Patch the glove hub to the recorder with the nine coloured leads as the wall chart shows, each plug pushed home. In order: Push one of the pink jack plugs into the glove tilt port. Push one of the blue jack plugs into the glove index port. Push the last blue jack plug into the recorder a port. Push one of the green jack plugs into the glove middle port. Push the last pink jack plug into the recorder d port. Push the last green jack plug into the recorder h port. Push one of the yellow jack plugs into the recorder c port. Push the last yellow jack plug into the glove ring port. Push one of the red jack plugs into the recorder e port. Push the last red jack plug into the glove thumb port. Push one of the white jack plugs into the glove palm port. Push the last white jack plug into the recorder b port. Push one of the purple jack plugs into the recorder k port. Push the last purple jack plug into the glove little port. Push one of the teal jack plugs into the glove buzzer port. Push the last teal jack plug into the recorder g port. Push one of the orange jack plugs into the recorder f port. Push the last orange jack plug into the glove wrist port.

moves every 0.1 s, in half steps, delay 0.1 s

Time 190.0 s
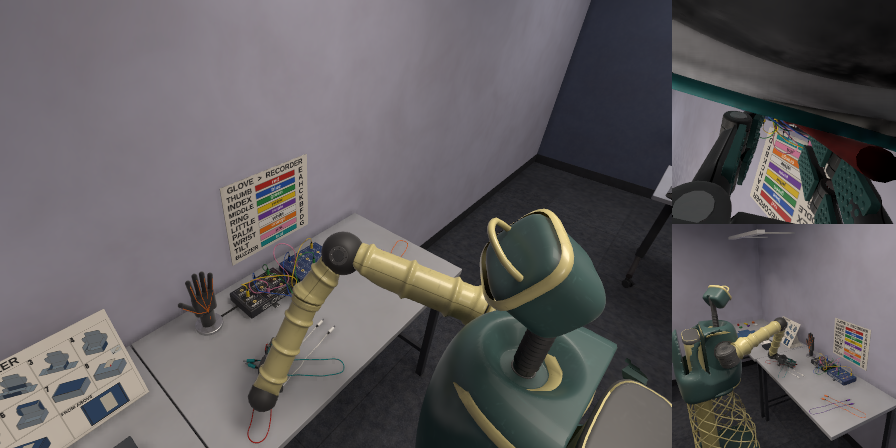C535 R459777464508529595400500509035e508663453

hold
R505504502
hold
R503500501
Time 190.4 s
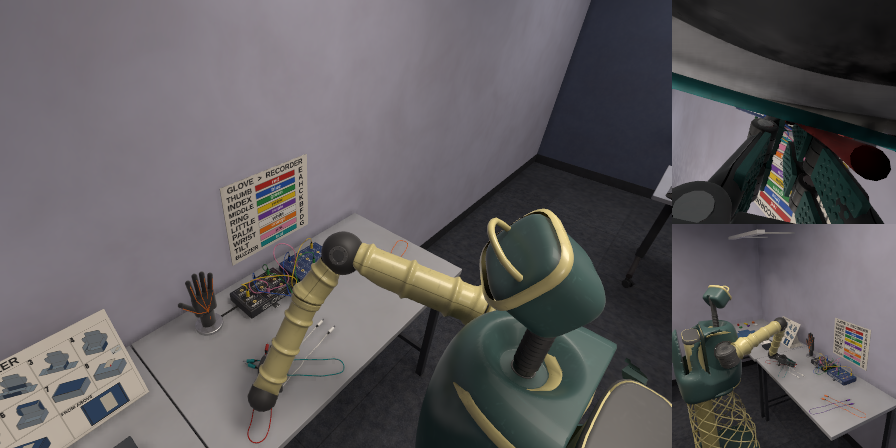C535 R459777465508530595400500508011e509663453

R503488501
R502470499e507478506
R498440490e510458503
R494420481498502501500e514440498
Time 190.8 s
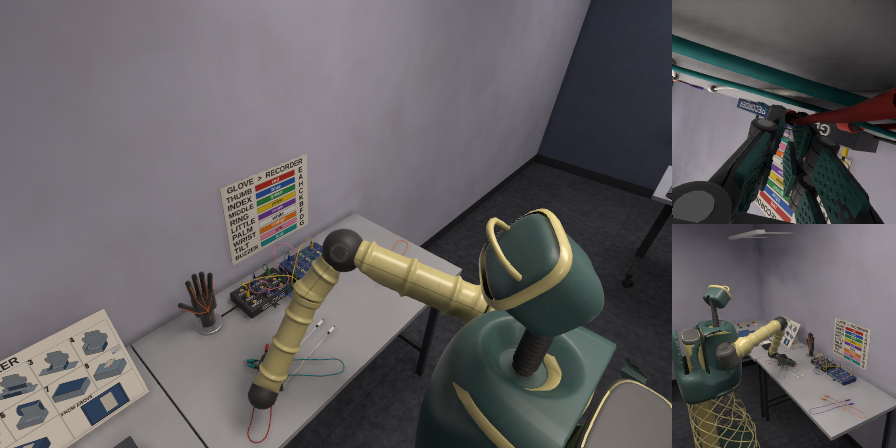C535 R459770464508530595400501508011e510657454

R488416460492508501500e514444497
R485420441486514502500e512454497
R481424432480520504500e513460499
R480426430476524505500e512470504
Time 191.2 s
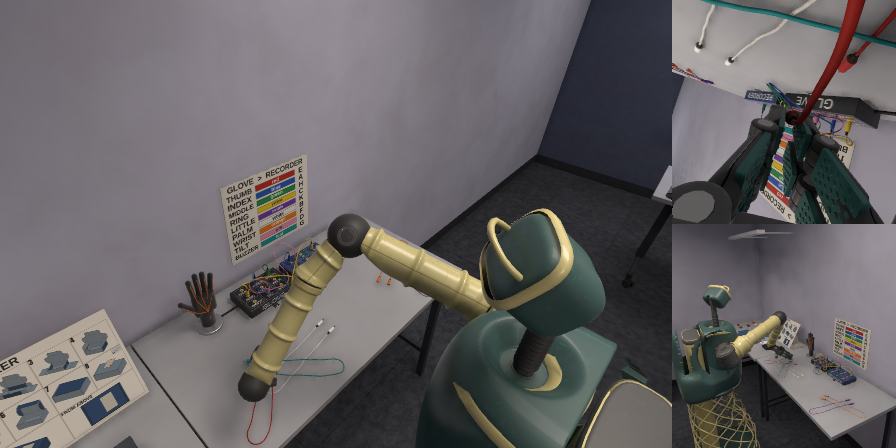C535 R456754454514539591401500515011e514645454

R483426431476524505500e513472505
R483428433476522505500e512474504
R483426431475524508500e510478504
R484426429473524509500e510478503
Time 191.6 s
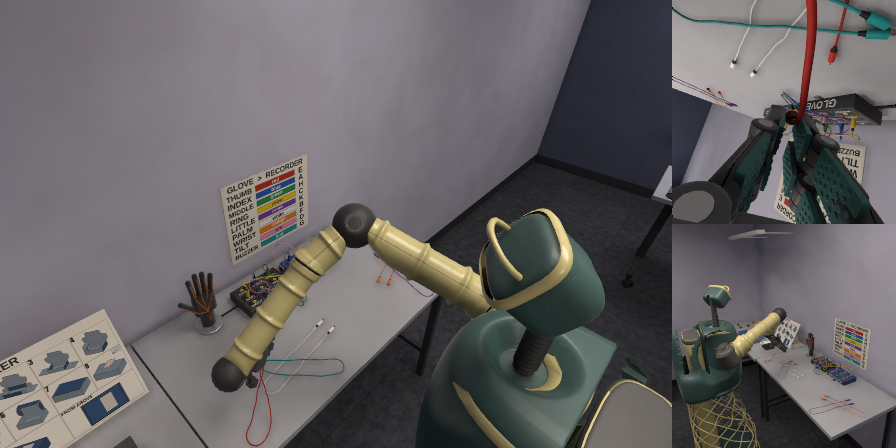C535 R452738439526556579405500532011e516639455

R484426429476524510500e508462484
R484428431477524512500e509450470
R486428428477524512500e511460480
R486428430477524512500e511474495
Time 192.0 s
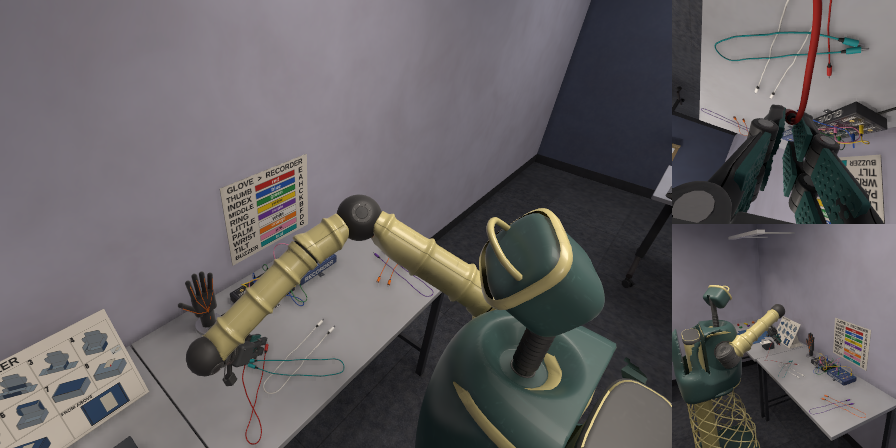C535 R449721423534571562412500548011e519630451

R487424436477524514500e514476503
R489418442478524515500e518474506
R492412449479524517500e524470512
R495406461479524517500e529464518
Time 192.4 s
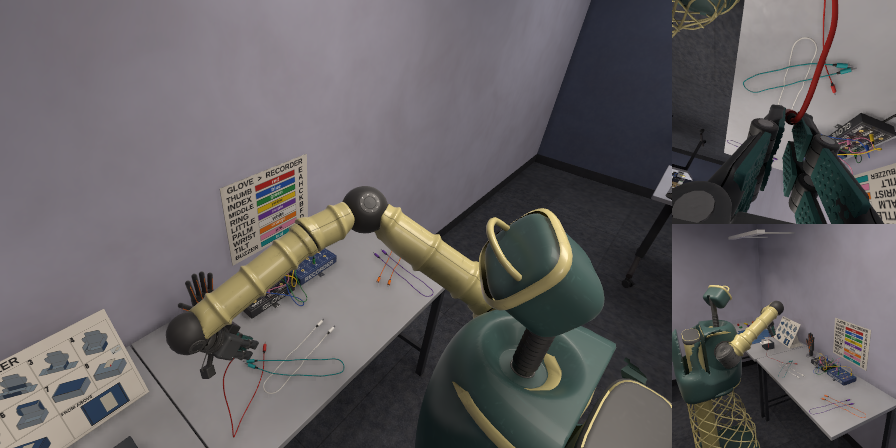C535 R447704409534584543422500562011e523624452

R499402477479524517500e536460524
R502398488480524519500e543460530
R504398494482524518500e548460532
R506396498482524520500e548460532
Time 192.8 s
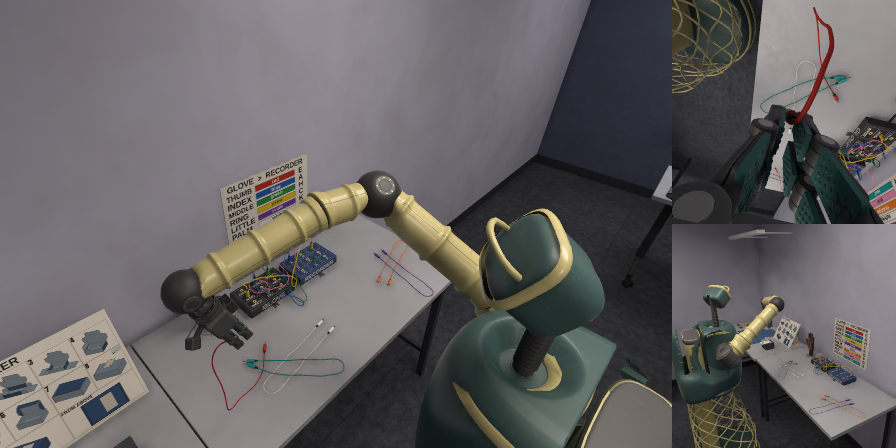C535 R447682404527593524434500575011e532615457

R504396500483524522500e552458531
R505398502485524521500e552460526
R506400500487522521500e552460522
R506400498488522522500e553460517
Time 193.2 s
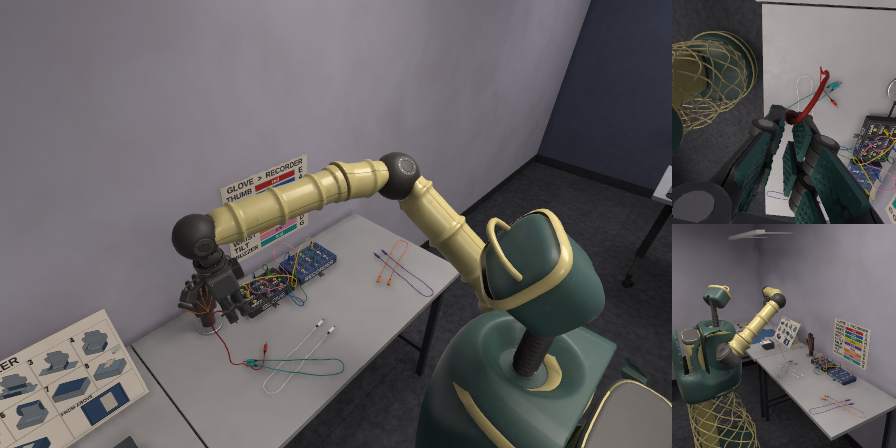C535 R448656404512599507450500587011e543605463

R506398498488522524500e554460515
R506398498488522524500e552460511
R506398498488522524500e552460507
R504402498490522523500e550460501
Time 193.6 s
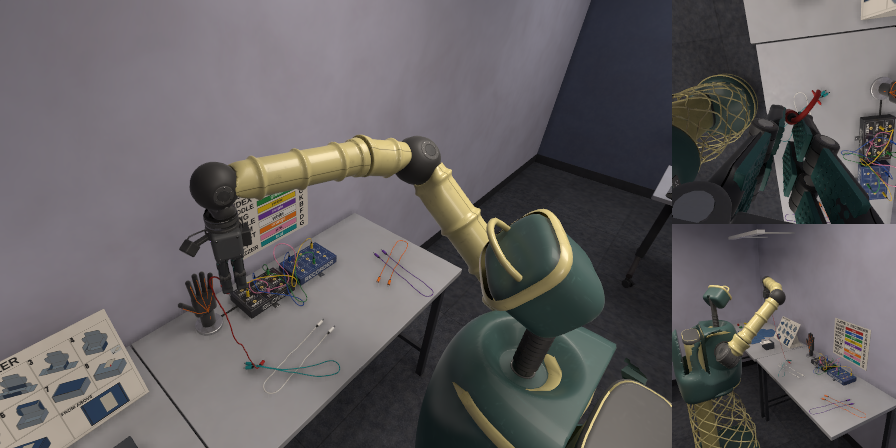C535 R450636403496600499464500593011e555596465

R503408497493522525500e547462498
R503418497495520524500e544466497
R503442497496514517500e533476495
R501464497498510512500e521484498
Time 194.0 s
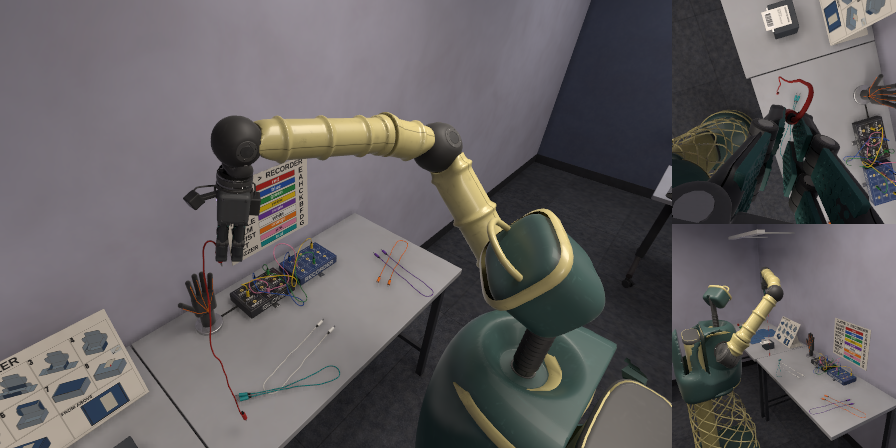C535 R451617402478597495479500598011e564589465

R499486498
hold
hold
hold
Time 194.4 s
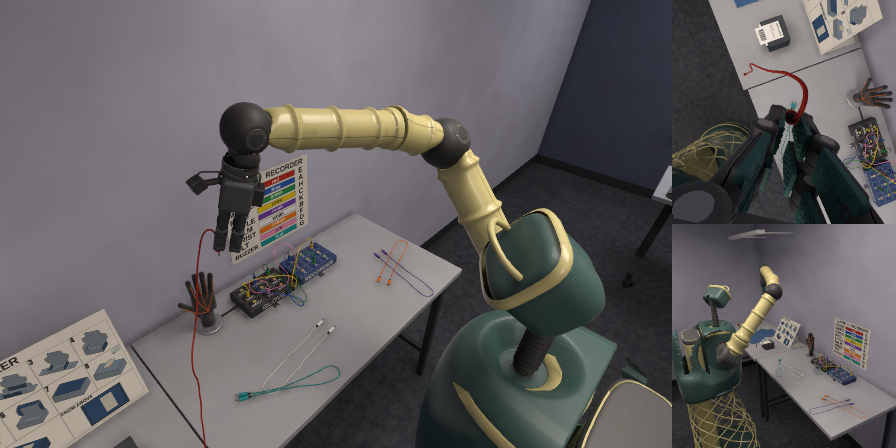C535 R451614402475597495482500598011e565588465

hold
hold
hold
hold
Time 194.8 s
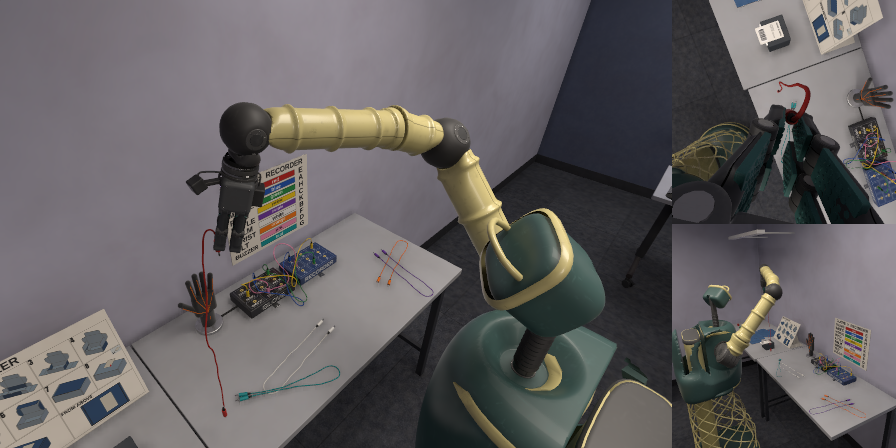C535 R451614402475597495482500598011e565588465

hold
hold
hold
hold
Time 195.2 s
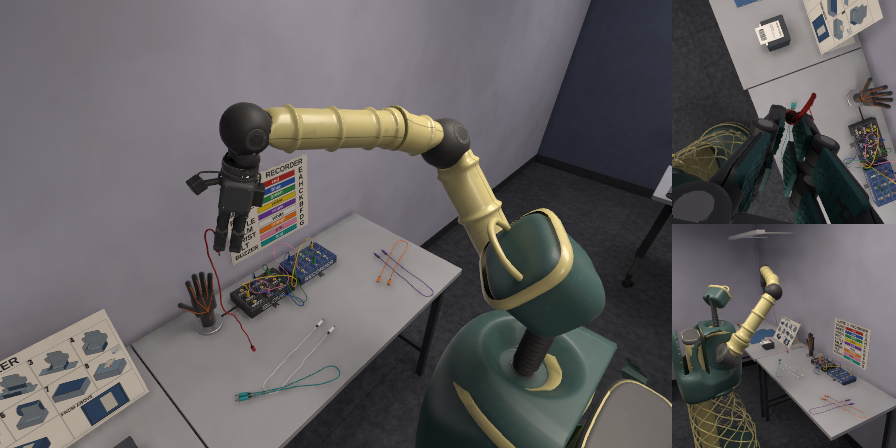C535 R451614402475597495482500598011e565588465

hold
hold
hold
hold
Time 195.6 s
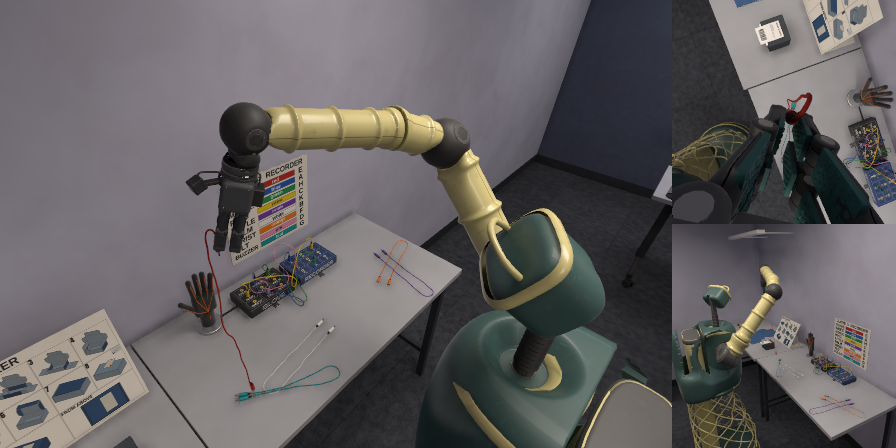C535 R451614402475597495482500598011e565588465

hold
hold
hold
hold
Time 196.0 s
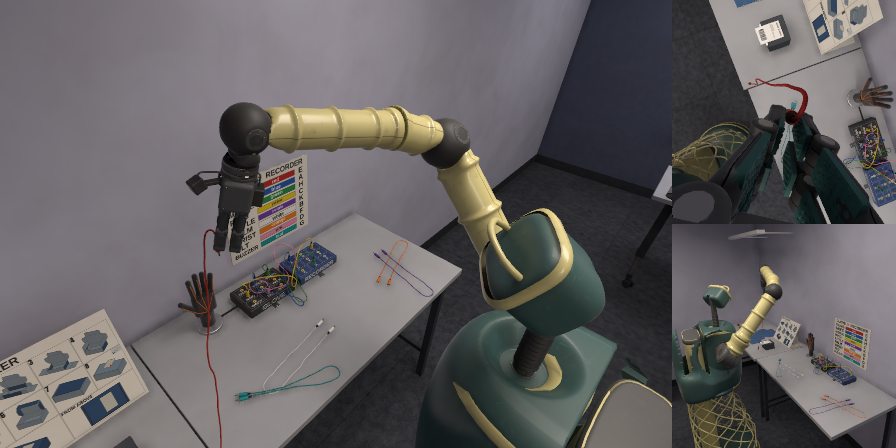C535 R451614402475597495482500598011e565588465

hold
hold
hold
hold
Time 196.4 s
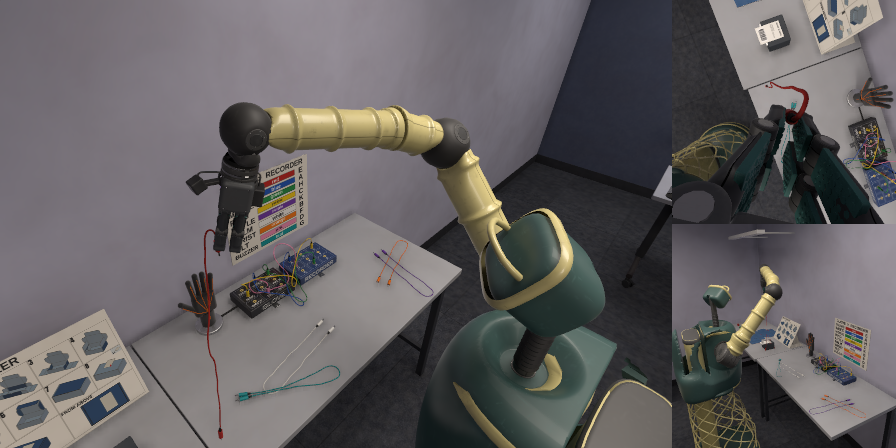C535 R451614402475597495482500598011e565588465

hold
hold
hold
hold
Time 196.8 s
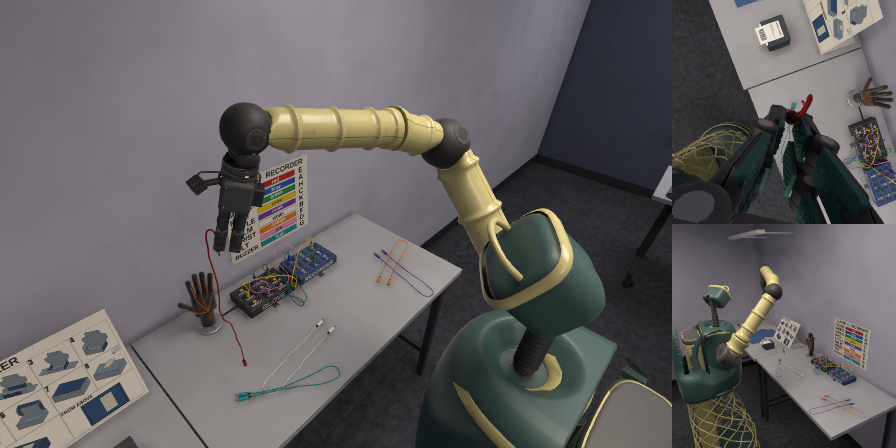C535 R451614402475597495482500598011e565588465

hold
hold
hold
hold
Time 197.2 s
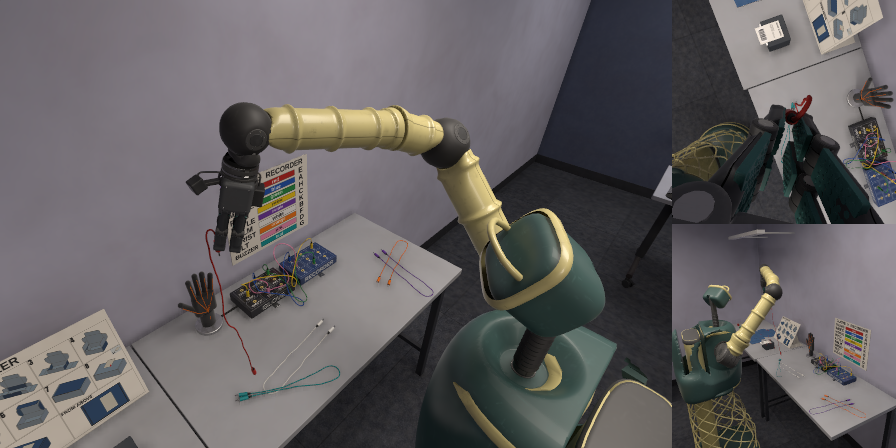C535 R451614402475597495482500598011e565588465

hold
hold
R510500513500504500500
R521504530500508500500
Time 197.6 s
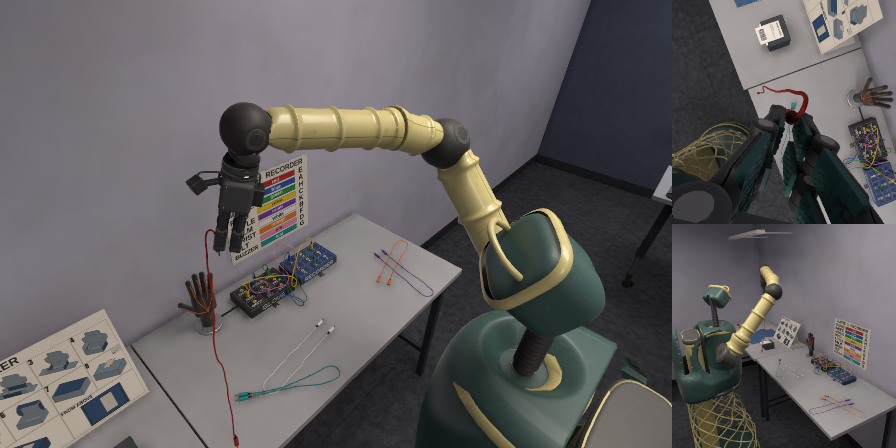C535 R451614403475597496483500599011e566588465

R537506552500514500500e544498534
R550508568500520500500e557498544
R556510579499524498500e567498546
R557510580499524498500e570498543
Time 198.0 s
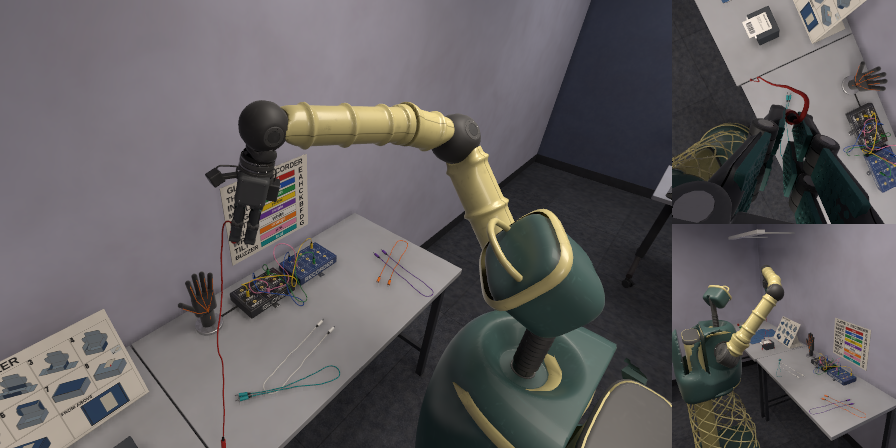C535 R460616415474596499495500600011e579587474

R557510580501524497500e571498540
R556510579501526497500e569500536
R557510580501526497500e568502535
R555510581501524497500e567506531
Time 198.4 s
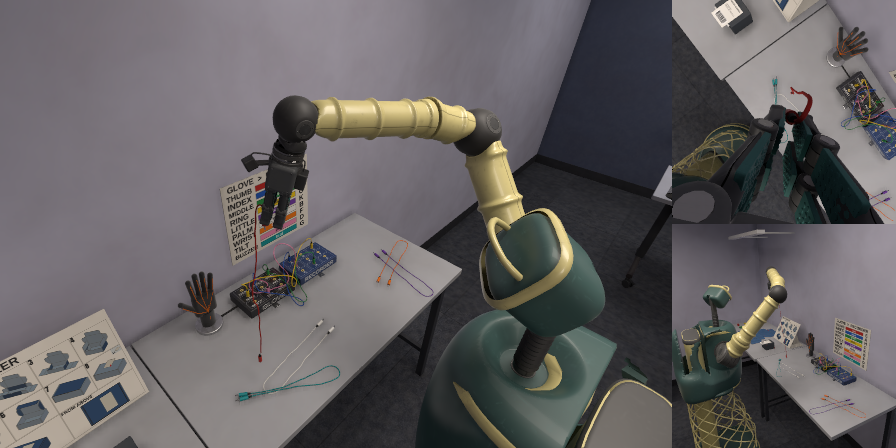C535 R472618433475597503515500599011e594587483

R552510580500524500500e566506529
R552510580500526500500e565508527
R549514583501526497500e558510526
R541520585501524497500e551514524
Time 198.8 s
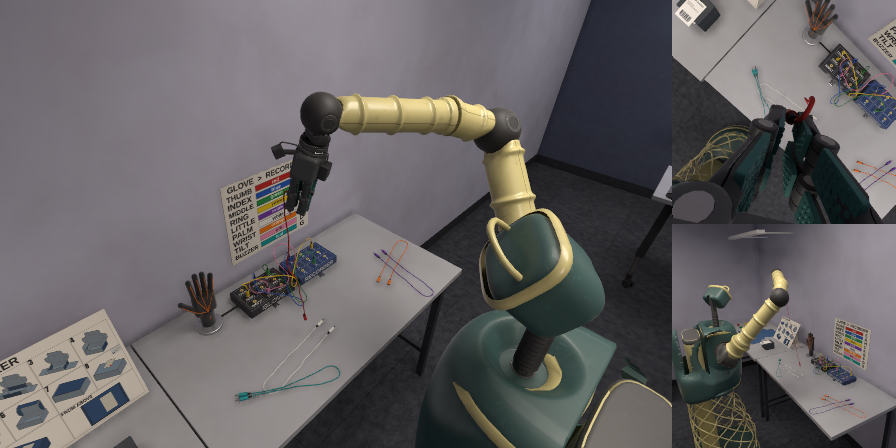C535 R484621452476597508533501594011e609590490

R525526587501524497500e538516523
R513532590502526499500e526516522
R502538590502526499500e515518520
R495542588502526499500e503518518
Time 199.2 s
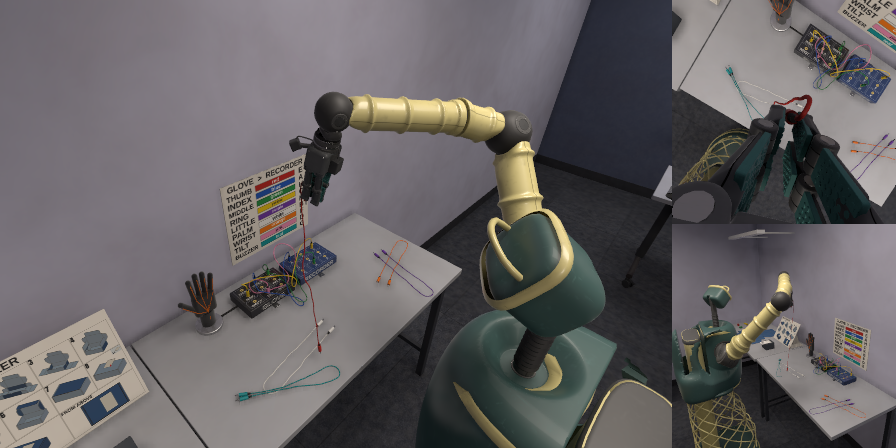C535 R489628474479597513553500585011e615594495

R490542591500526500500e499518518
R489542589500524500500e496518517
R488544587502524499500e492518516
R488546587502524499500e489520515
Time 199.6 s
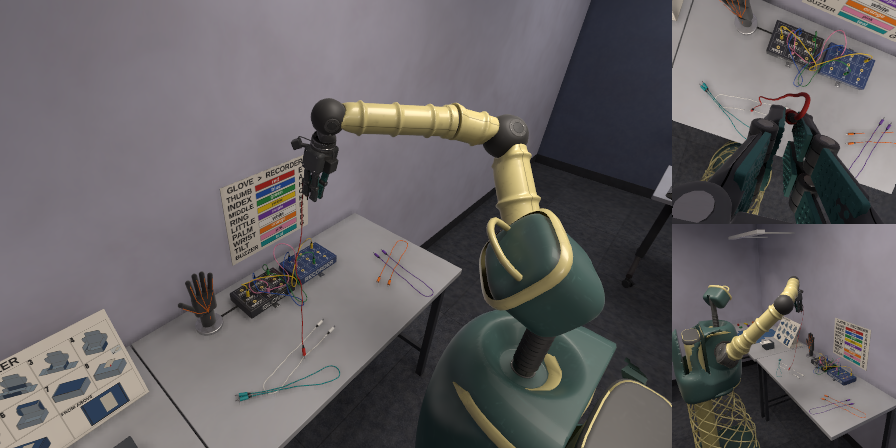C535 R487637492482597515566501575011e614598500

R489552583502524499500e489520515
R489560578502526499500e488522518
R488568572503526501500e486524519
R489576563501524502500e485524517
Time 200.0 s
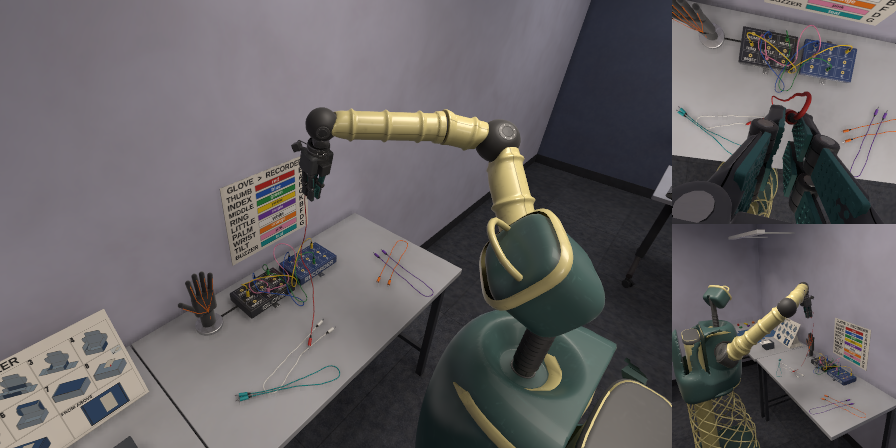C535 R484649511486597519580500560011e611603503

R489582558500524500500e481526517
R489582557500526500500e479526517
R489584557502526499500e477528518
R489584557502524499500e476530516
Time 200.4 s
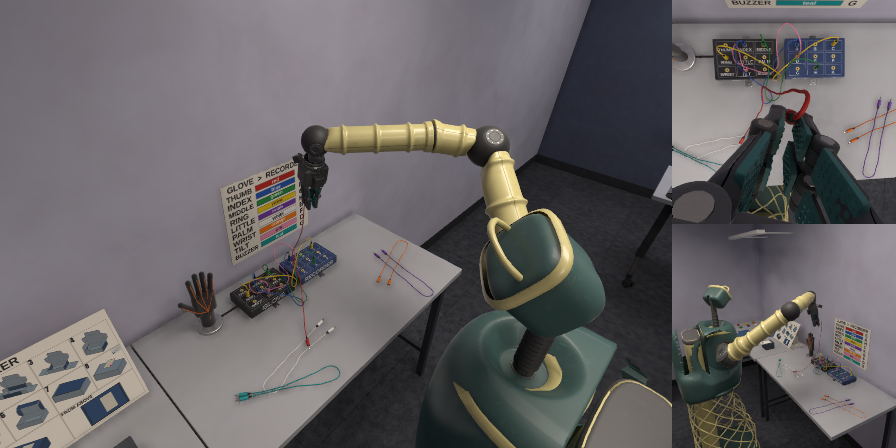C535 R482667524490597520590500544011e607609507

R491586556501524502500e474532515
R491584556501524502500e475534517
R491582556500524500500e470536517
R489584557502524499500e465536514
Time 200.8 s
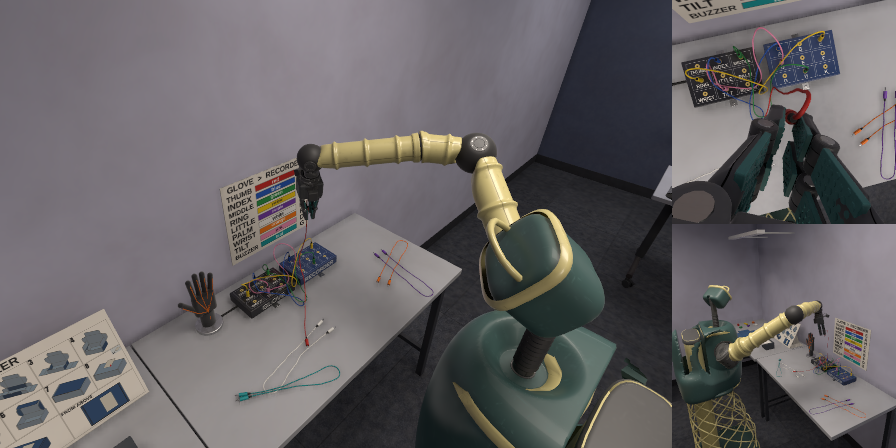C535 R480686537494597522597500526011e600617511

R488586559502526499500e465540514
R488582559501526502500e465542514
R489584558501524502500e464544513
R489582558503524501500e461546512
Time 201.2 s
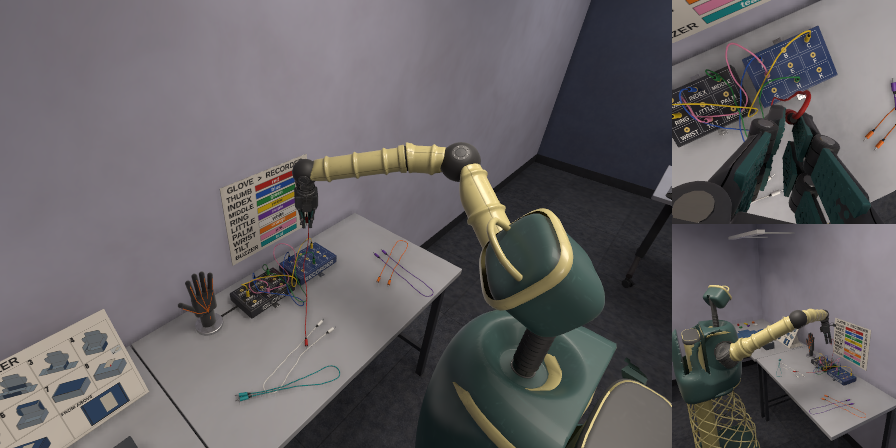C535 R477708553499598522600500504011e592627514

R489584558502524499500e459550510
R489584558500524500500e459554510
R489586558501524502500e459558510
R490586554503520501500e460560508
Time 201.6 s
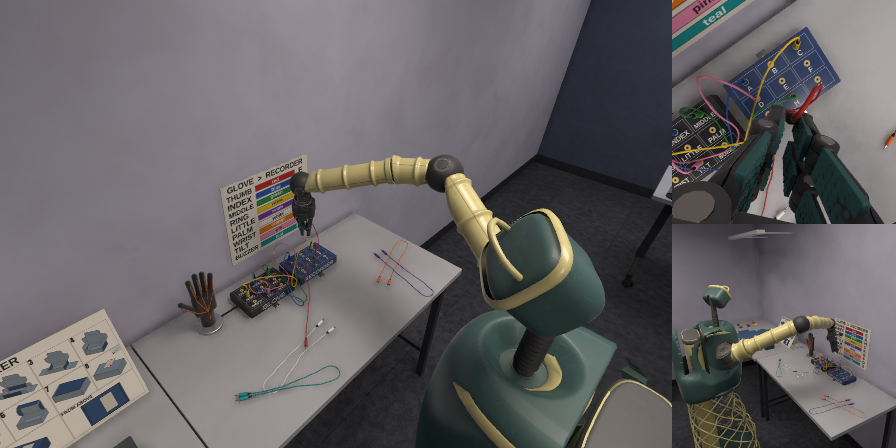C535 R475724564503598521599499487011e582639517

R492590544503514501500e464562508
R494594533503508501500e471562510
R497590519501504502500
R498584505
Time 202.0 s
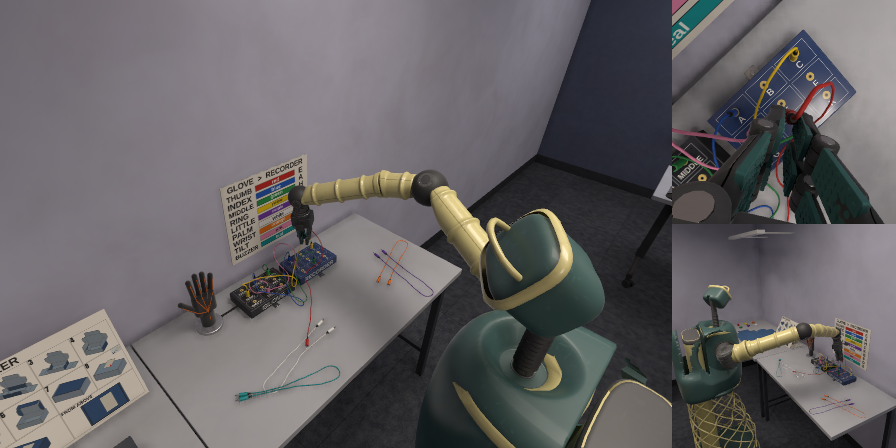C535 R474745574506598521597499477011e575653518

R499568498
R499552498
R499534498e497522503
R499522498e499516503
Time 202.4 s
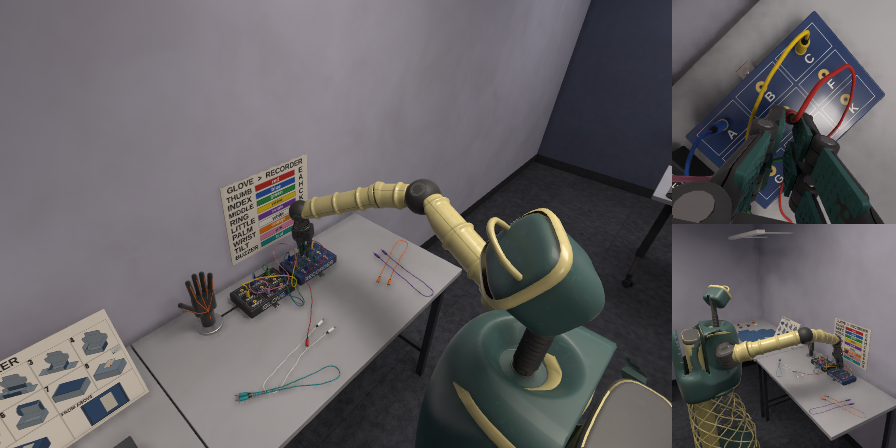C535 R473759574505598521597500477011e573659519

R499508498e500504500
Re498502501
hold
hold
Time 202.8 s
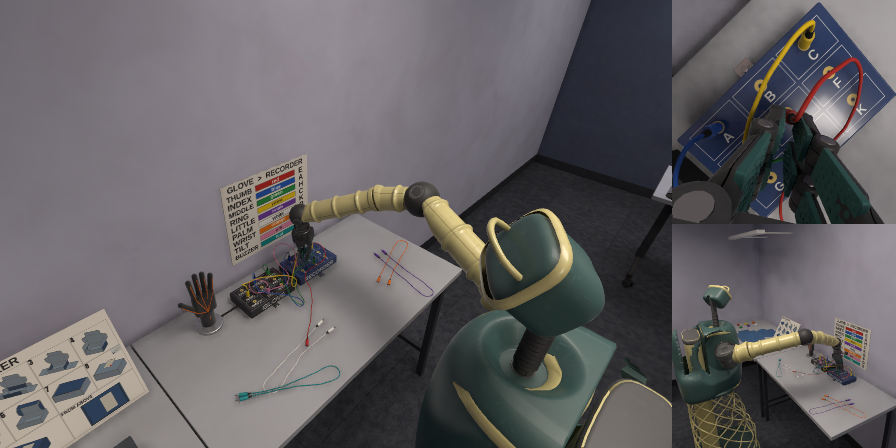C535 R473761574505598521597500477011e573660519

R500506500
R499512498
R499512498
R499510498
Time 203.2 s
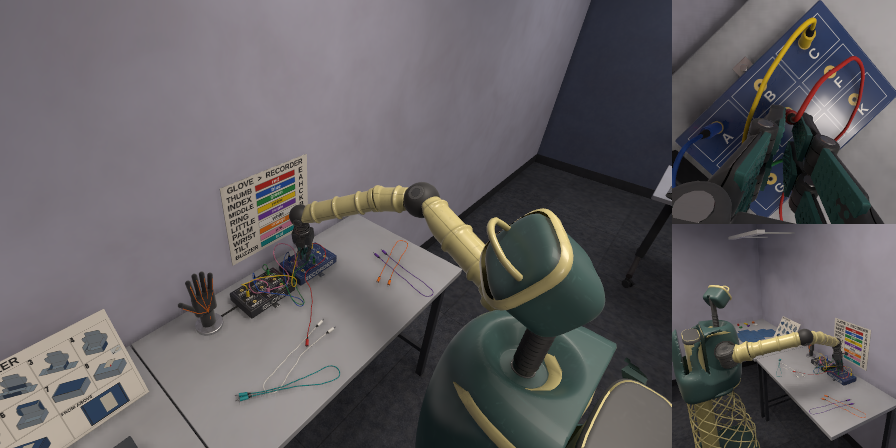C535 R473762574505598521597500477011e573661519

R502508499
R502508499
R500508500
R499506498
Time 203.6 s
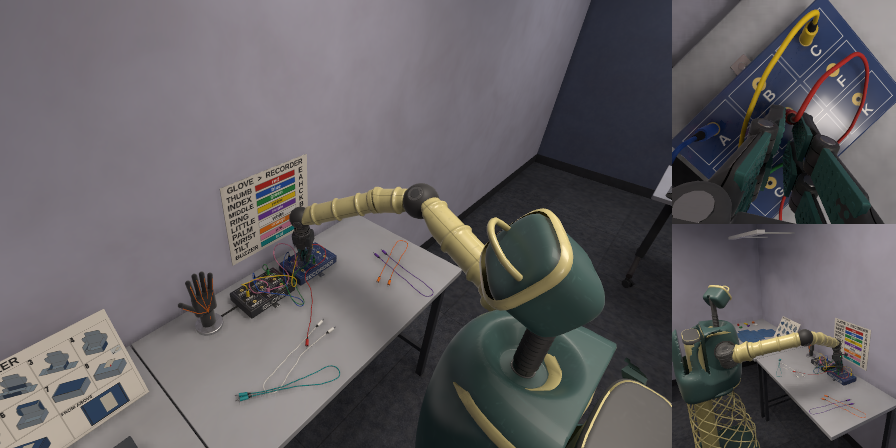C535 R474764574505598521597500477011e572662519

R499504498
hold
hold
R499510498
R499516498
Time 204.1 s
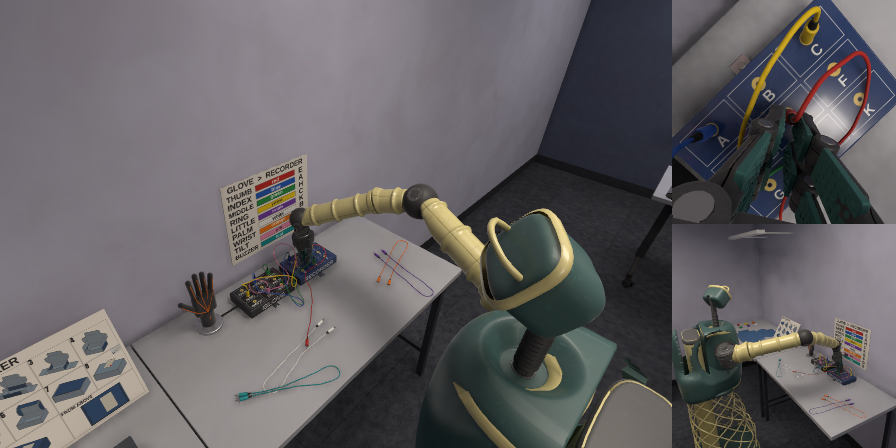C535 R474765574505597522597500477011e572662519

R499520498
R499520498
R500520500
R500518500
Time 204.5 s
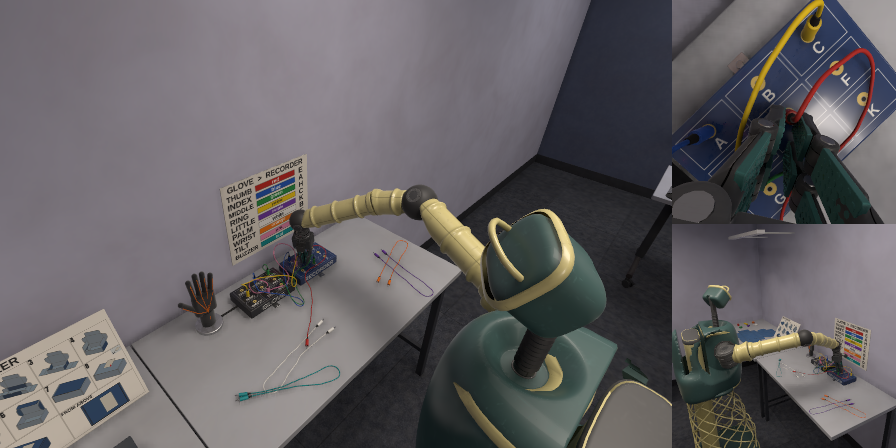C535 R473767574505597522597500477011e571663519

hold
R500514500
R500506500e506508504
R500500500e504506505
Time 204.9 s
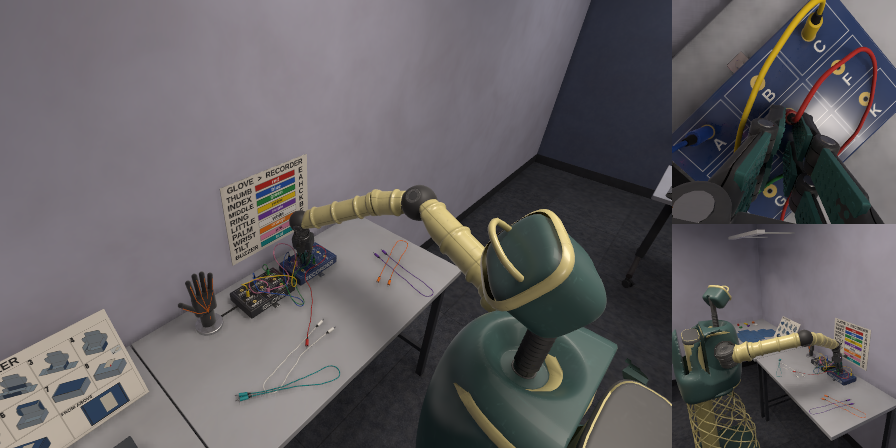C535 R473767574505597522597500477011e571663519

R500498500e502504504
Re501502502
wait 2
R500498500
R499498498
R499498498502500499514
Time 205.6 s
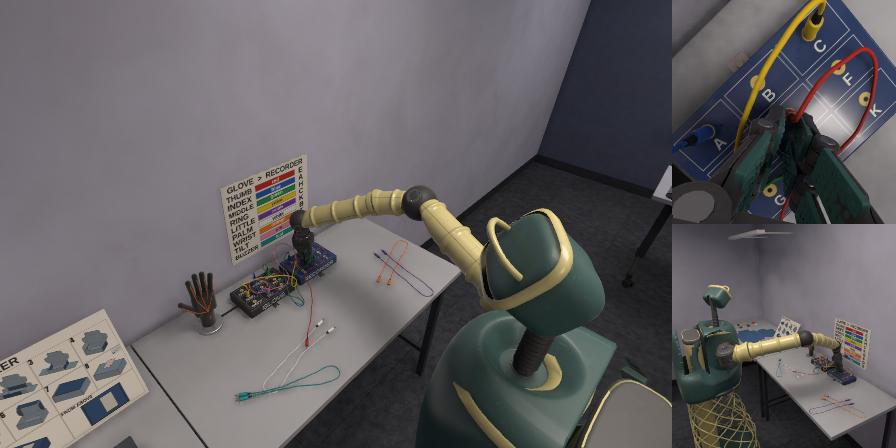C535 R473767574505598521597500477011e572663519

R499498498502500499511
R499498498500500500500
R500500500
R501494502
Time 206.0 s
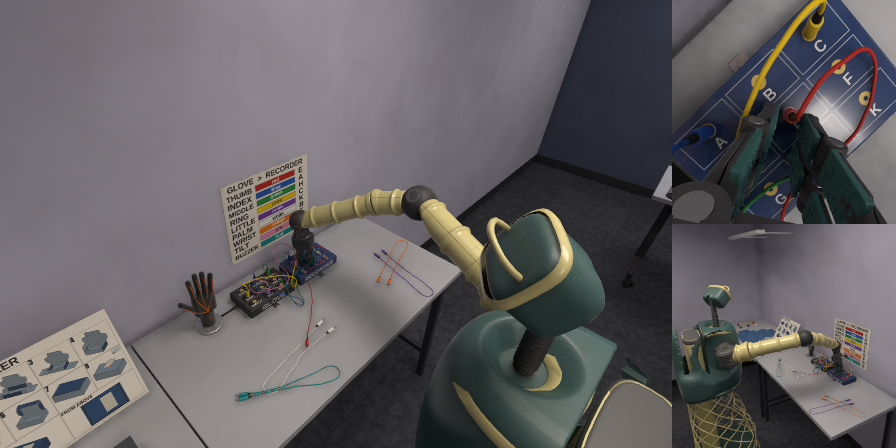C535 R473767574505597522597500477022e572663519

R500482500
R499460498
R499436498e513472501
R499420498498500501500
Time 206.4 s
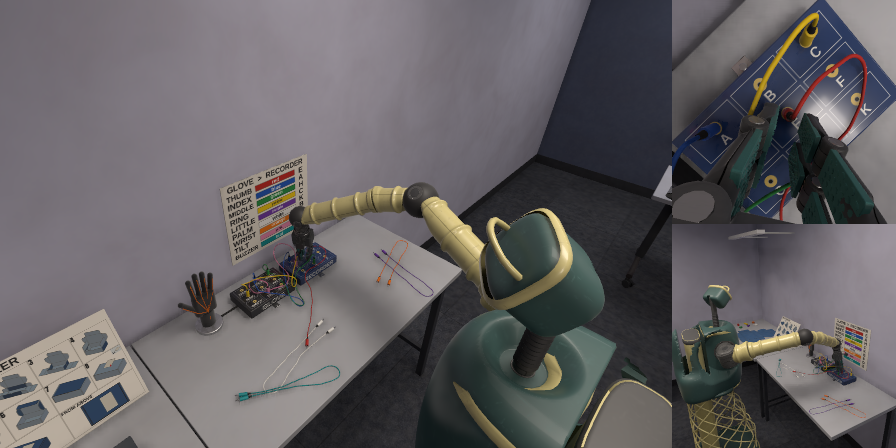C535 R473759574505597522597500477022e573659519

R502414499494498500500
R503418490486498502512
R503430477476496505500e530486509
R507450458468496507500e537502515
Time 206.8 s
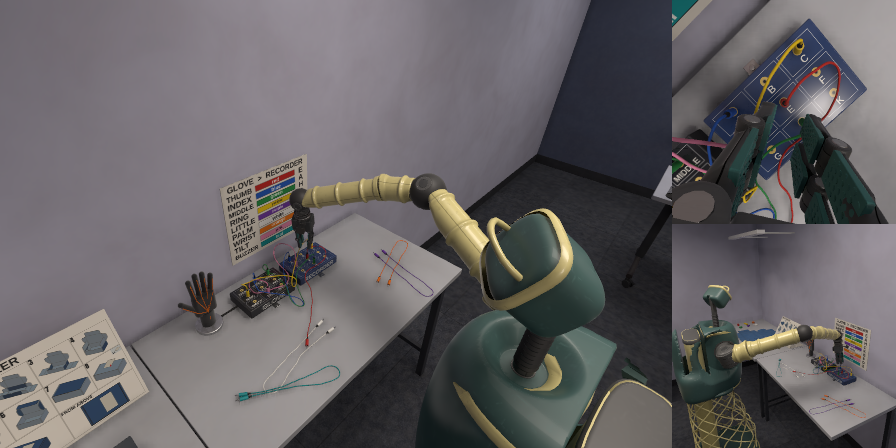C535 R474740570502600509598500480034e579652519

R510472440464496508500
R509488423462494507500
R511492411462494507500
R511494407462494507500e538522519
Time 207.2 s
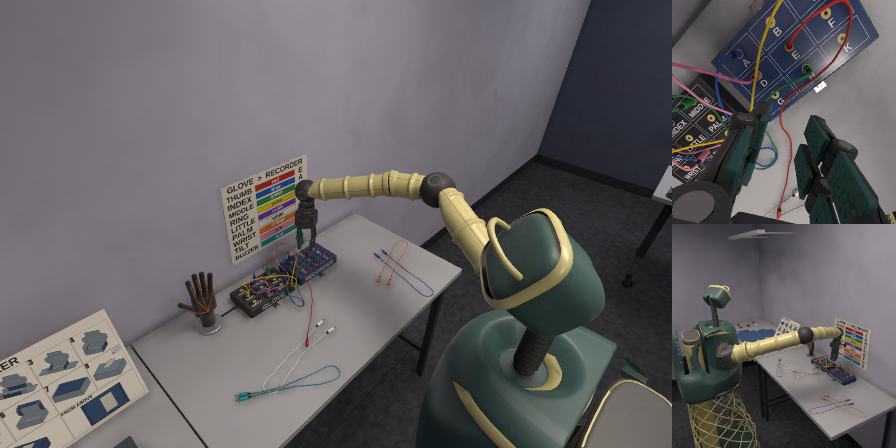C535 R476737555497599485599501484034e587653523

R514494408461494505500e535528518
R512496409461494505500e530528516
R509496407461494505500e528530515
R511496407462494503516e525534513
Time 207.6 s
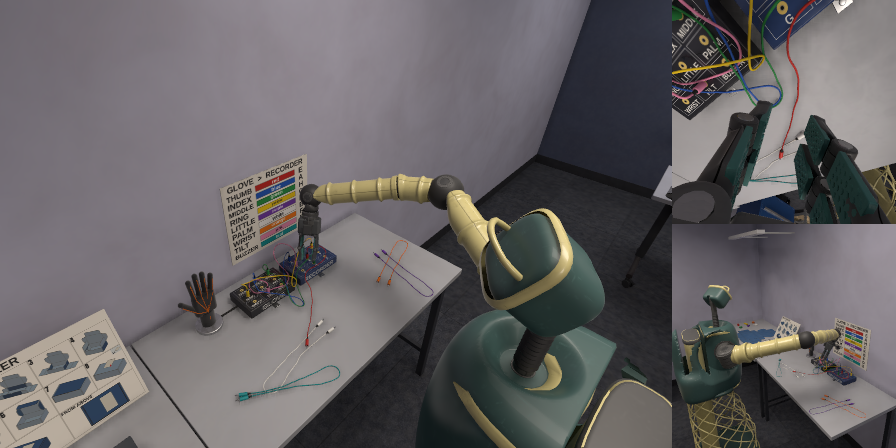C535 R479735535494591458599501488034e595658526

R512498409462494503500
R512498409460494503500
R512500409460494503500
R509504407460494503500e517550510
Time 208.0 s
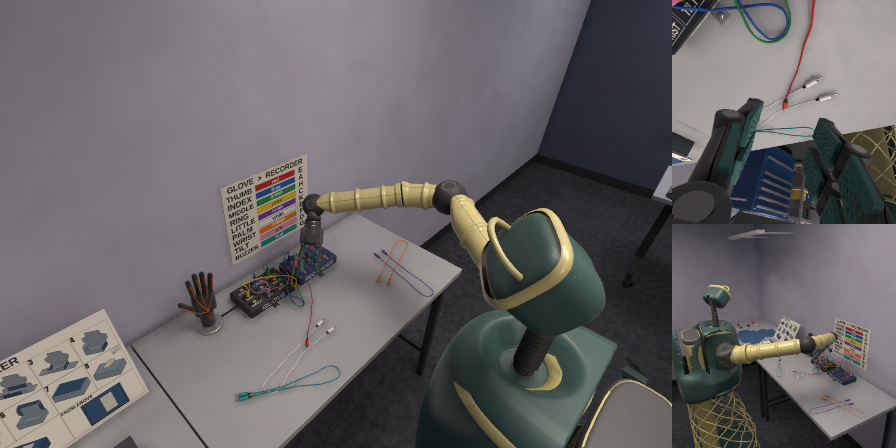C535 R482735516495576435600500493050e599664529

R512514409460494503500e511560511
R510530409460494502500e508568508
R509546412461496501500
R508562421461496501500
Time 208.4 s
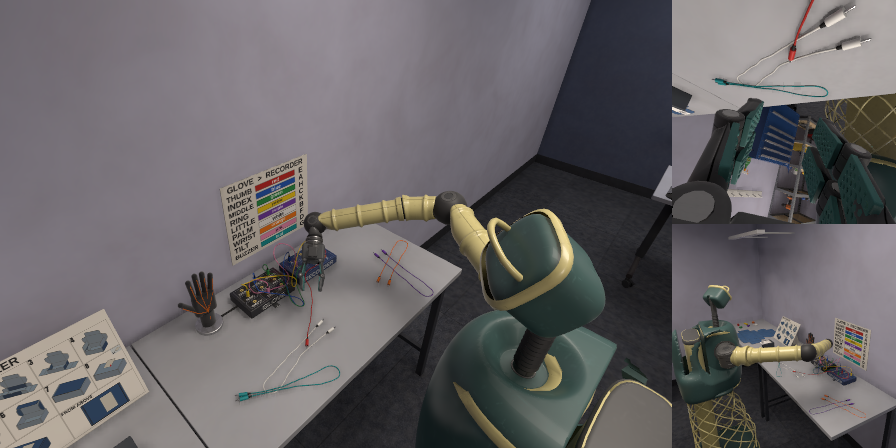C535 R485741496497554416600500497050e601678531

R509572432461494501500
R506578452468494500500e482592494
R505578470476496499500
R502574484485498500500
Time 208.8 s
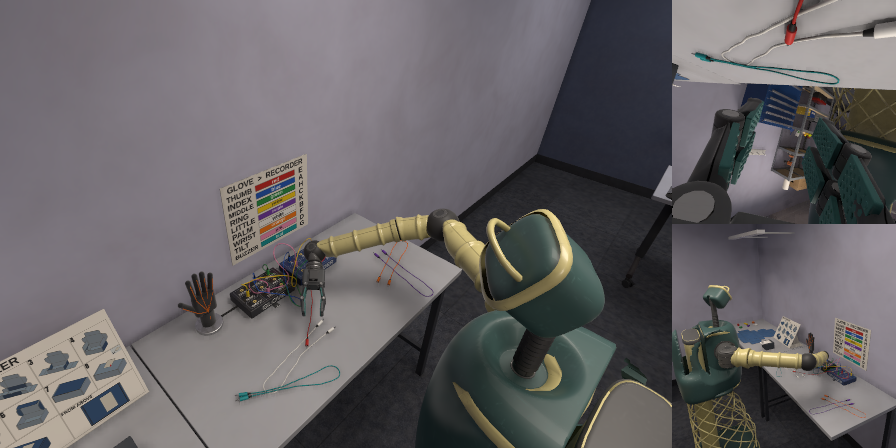C535 R486757485501533406600500501050e597696530

R501564493494500500500
R500552496
R499534498e496524495
R500520500
